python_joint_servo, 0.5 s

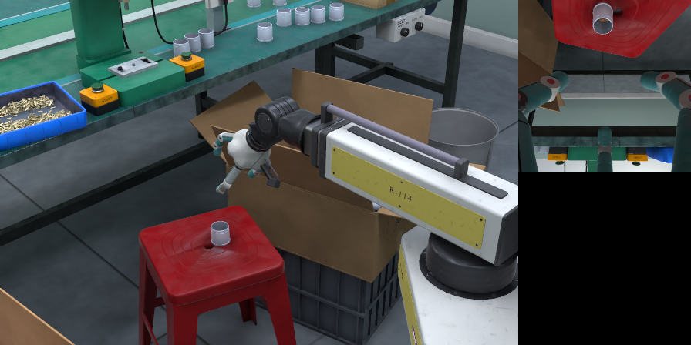R joints 46 9 9 0 -50 -60, 480 -439 677, 45 -46 -77, 89 33 32, 88, tips 0 -52 147, 45 26 146, -45 26 146. Torso joints 386. Camera 338 959 1513, 5 -86 -51, -100 -4 -2
arm.servo_j([0.798, 0.009, 0.009, 0.003, -0.877, -1.053])
arm.gripper.move(0.088)
arm.move_thumb(0.000, -0.052, 0.147)
arm.move_index(0.045, 0.026, 0.146)
arm.move_middle(-0.045, 0.026, 0.146)
torso.move(0.386)

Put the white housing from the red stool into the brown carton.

arm.servo_j([0.798, 0.010, 0.010, 0.003, -0.888, -1.053])
arm.gripper.move(0.089)
arm.move_index(0.046, 0.027, 0.146)
torso.move(0.328)
